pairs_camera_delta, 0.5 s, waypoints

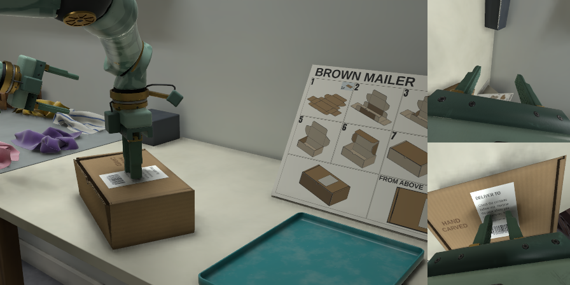R -152 50 960, 0 96 29, 43 26 -86, 28. L -335 -113 1171, 77 18 61, 28 -96 -7, 70. Base. Camera 1196, 0 -96 -28

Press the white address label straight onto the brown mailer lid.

R: position x=+0 y=+4 z=+1 rotation rx=+0.0 ry=-0.1 rz=+0.1 | L: position x=-3 y=-5 z=+7 rotation rx=+0.5 ry=-0.5 rz=-0.1 | base forward=+0 left=+0 turn_left=+0.0
